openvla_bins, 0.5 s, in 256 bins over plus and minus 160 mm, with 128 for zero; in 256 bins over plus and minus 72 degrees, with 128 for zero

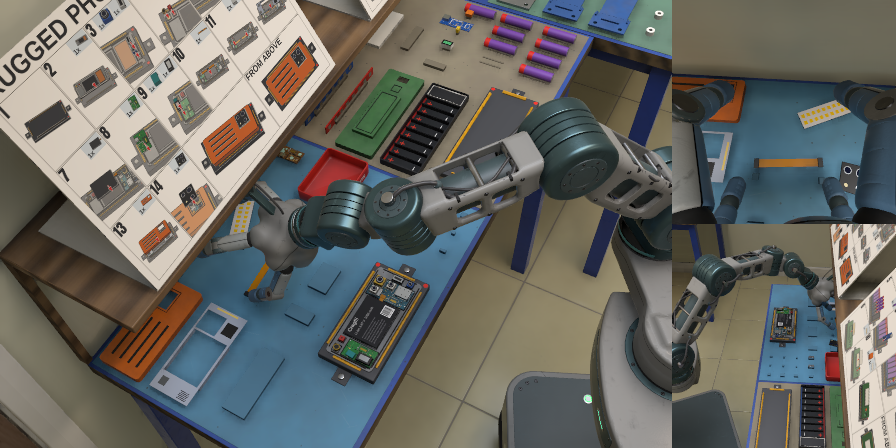R -134 34 1193, -57 17 80, 80 -8 59, 134, tips 0 -77 158, 76 0 157, 0 77 157, -76 0 158. Base. Camera 1061, -8 -58 -81

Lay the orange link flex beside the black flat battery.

118 120 136 127 129 126 214 128 128 128 128 128 128 128 128 128 128 128 128 128 128 128
